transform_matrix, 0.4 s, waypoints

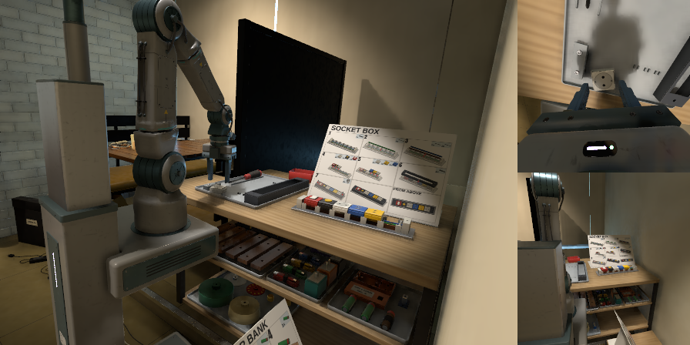R 322 54 60, 0 0 -100, 39 -92 0, 55. Base. Camera -367 -729 323, 74 64 -22, 66 -75 5
matrix: 0.920 0.392 0.004 0.322 0.392 -0.920 -0.001 0.054 0.004 0.002 -1.000 0.060; gripper: 0.055
base: 0.000 0.000 0.000

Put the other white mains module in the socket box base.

matrix: 0.920 0.392 0.001 0.322 0.392 -0.920 -0.001 0.056 0.001 0.001 -1.000 0.030
